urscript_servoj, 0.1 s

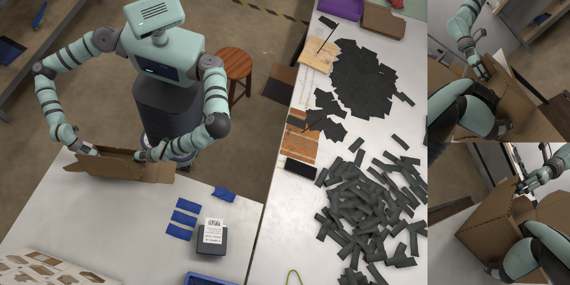R joints 59 61 -58 96 -95 53 101, 538 -167 774, 27 5 -96, -5 100 4, 17, tips 12 25 104, 17 52 104, 3 56 104. L joints 115 49 -126 110 -13 1 107, 469 41 805, 2 -10 -100, -24 96 -10, 9, tips 12 -26 104, 19 -47 105, 4 -46 104. Torso joints 175. Base. Camera 819 379 1992, -42 -4 -91, -30 95 10
servoj([1.0360, 1.0724, -1.0060, 1.6760, -1.6496, 0.9190, 1.7571]) # right
rq_move(202) # right
set_thumb([0.012, 0.025, 0.104]) # right
set_index([0.017, 0.052, 0.104]) # right
set_middle([0.003, 0.056, 0.104]) # right
servoj([1.9986, 0.8575, -2.1957, 1.9210, -0.2214, 0.0104, 1.8761]) # left
rq_move(228) # left
set_thumb([0.012, -0.026, 0.104]) # left
set_index([0.019, -0.047, 0.105]) # left
set_middle([0.004, -0.046, 0.104]) # left
set_torso([0.175])
set_base([0.000, 0.000, 0.0000])

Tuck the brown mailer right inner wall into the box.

servoj([1.0986, 1.0864, -0.9814, 1.6359, -1.5139, 1.0958, 1.6364]) # right
rq_move(158) # right
set_thumb([0.013, 0.016, 0.105]) # right
set_index([0.018, 0.060, 0.105]) # right
set_middle([0.003, 0.060, 0.105]) # right
servoj([2.0804, 0.9104, -2.2197, 1.9699, -0.2079, 0.0596, 1.8747]) # left
rq_move(130) # left
set_thumb([0.012, -0.011, 0.105]) # left
set_index([0.018, -0.065, 0.105]) # left
set_middle([0.004, -0.065, 0.105]) # left
set_base([0.000, 0.000, 0.0001])
